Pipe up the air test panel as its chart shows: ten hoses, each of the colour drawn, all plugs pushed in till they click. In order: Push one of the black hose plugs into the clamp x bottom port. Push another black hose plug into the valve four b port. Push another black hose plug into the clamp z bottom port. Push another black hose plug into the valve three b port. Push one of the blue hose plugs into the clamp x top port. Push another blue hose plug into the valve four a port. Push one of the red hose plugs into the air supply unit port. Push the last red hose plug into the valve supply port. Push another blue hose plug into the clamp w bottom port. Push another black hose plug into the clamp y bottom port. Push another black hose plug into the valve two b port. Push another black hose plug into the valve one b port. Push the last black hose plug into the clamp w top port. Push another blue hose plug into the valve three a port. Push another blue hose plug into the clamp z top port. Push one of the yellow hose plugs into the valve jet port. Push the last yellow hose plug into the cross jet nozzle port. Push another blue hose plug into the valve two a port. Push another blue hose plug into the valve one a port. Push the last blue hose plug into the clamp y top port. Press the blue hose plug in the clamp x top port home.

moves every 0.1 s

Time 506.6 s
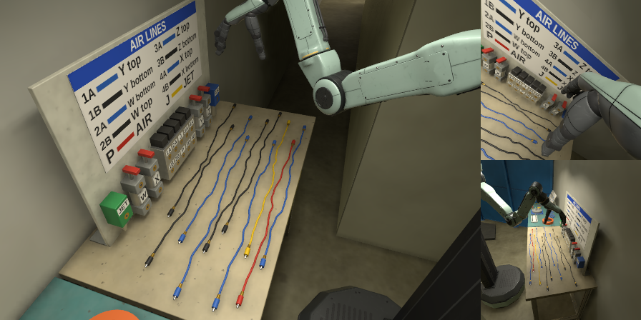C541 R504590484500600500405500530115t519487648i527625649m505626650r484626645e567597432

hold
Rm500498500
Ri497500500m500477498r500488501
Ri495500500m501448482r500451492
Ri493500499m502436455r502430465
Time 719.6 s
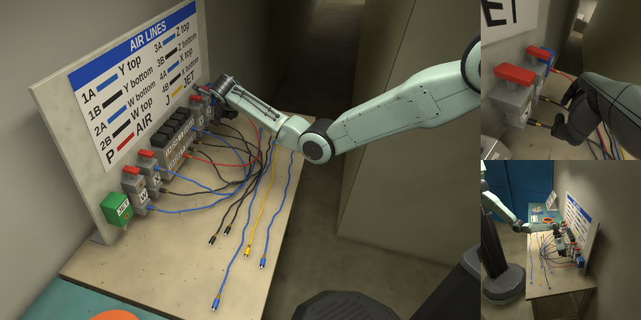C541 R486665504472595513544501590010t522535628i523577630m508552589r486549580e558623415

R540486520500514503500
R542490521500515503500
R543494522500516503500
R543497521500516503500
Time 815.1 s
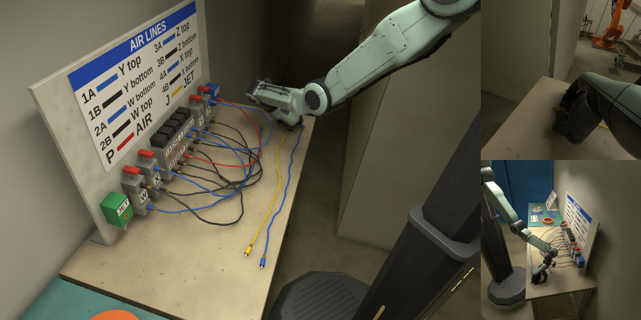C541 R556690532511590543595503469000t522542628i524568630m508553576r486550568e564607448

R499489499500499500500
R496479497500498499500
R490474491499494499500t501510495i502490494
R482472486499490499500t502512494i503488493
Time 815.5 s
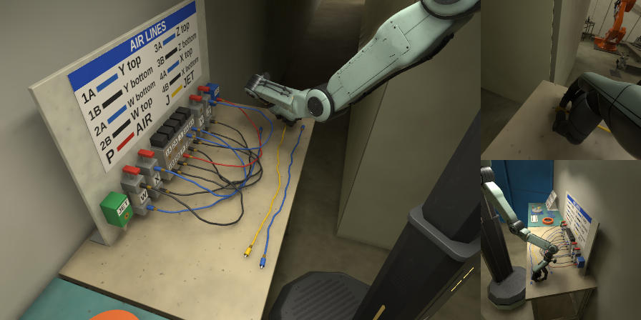C541 R554683532510590543596503472000t522542628i524568630m508554576r486552567e566611442

R477473478499487498500t502514493i503486492
R473474472498485497500t503516491i503484490
R471477470498483497500t502519490i501482488
R471479471499482498500t503521488i502481487
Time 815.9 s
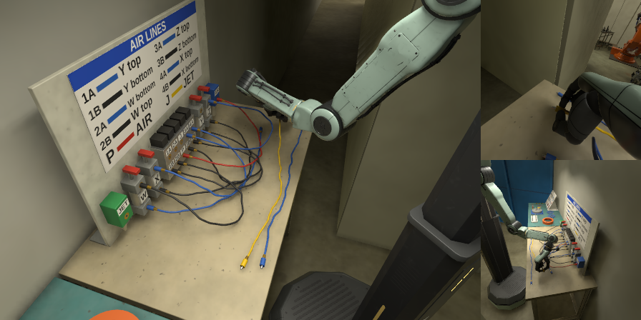C541 R541670519503591542600499497000t523542628i525568630m508555576r486552567e568617430

R471481471499483498500
R472482471499483497500t503522488i504479487
R472483471499483497500
R471482472499483497500
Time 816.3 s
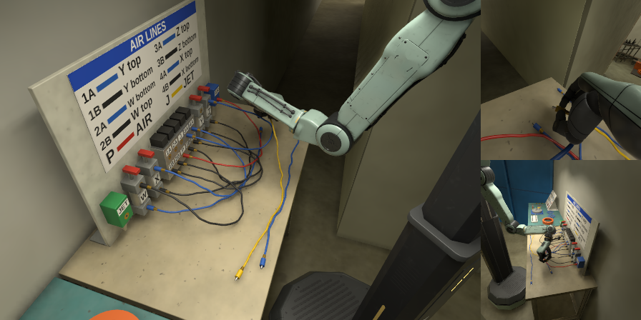C541 R529662506495591541597495523000t522543628i525568630m508555576r486552567e571621419

R470483471499483497500
R471486470499483497500
R472489471500482497500
R472493472500482498500
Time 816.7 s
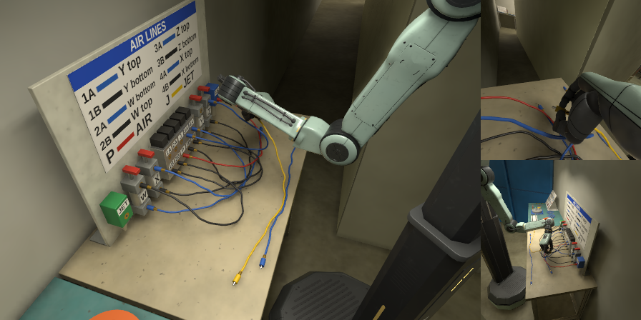C541 R516655492489592538587490548000t522543628i525568631m508555576r486552567e572622412

R472496472500483498500
R471498473500483498500
R470501473500483497500t503520489i504480488
R470502473500483497500t503522487i505478486
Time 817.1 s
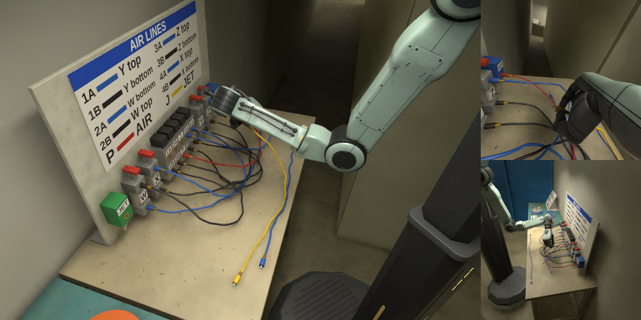C541 R504654481484592535574487567000t522543628i525568631m508555576r486552567e573623407

R470503472500483498500t503521489i504480488
R470504470501483499500t503522488i504479487
R470504471501483498500t503523487i505479486
R470504472501483498500
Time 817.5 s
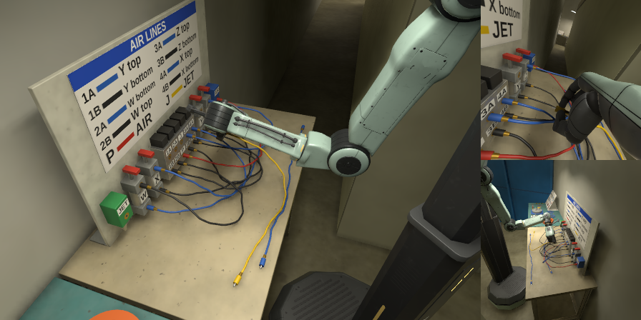C541 R489656466479593531550483585000t522543629i525568631m508555576r486552567e573623403

R466507476501484499500
R461511481501485499500
R464514489500489499500
R473515498500495500500
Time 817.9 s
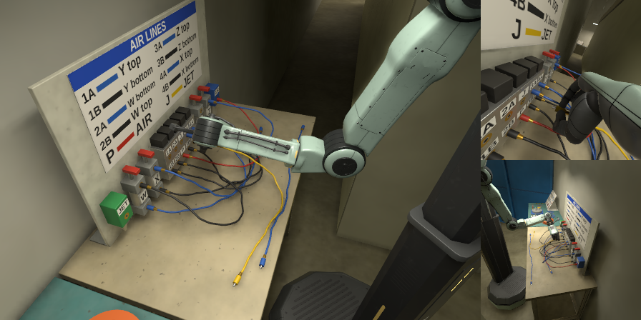C541 R475660458476593528532480593000t522543629i524568631m508555576r486552567e567622402

R484511502
R494505502
hold
Rt503518490i504482489m500500499
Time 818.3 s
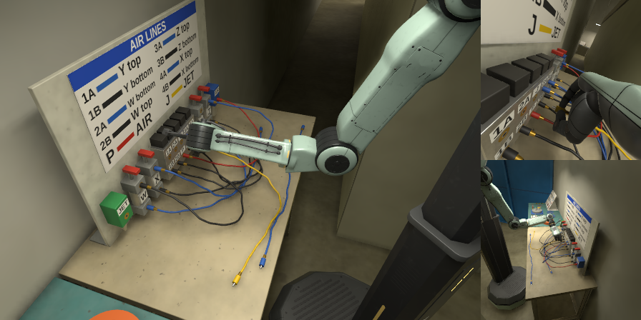C541 R469664458475593528530480593000t522543629i524568631m508555576r486552567e564621402

Rt502514492i503485491m500500498r500501498
Rt501510495i502489494r500500499
Rm500500499
Rm500500501
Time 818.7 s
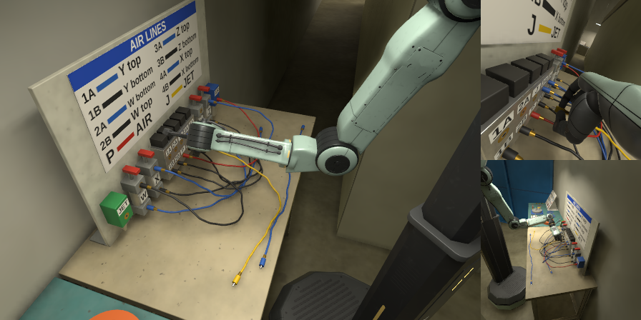C541 R469664458474593528530480593000t522542629i524568631m508554574r486552566e564621402

hold
hold
R492498502500502500500
R483496504500505500500
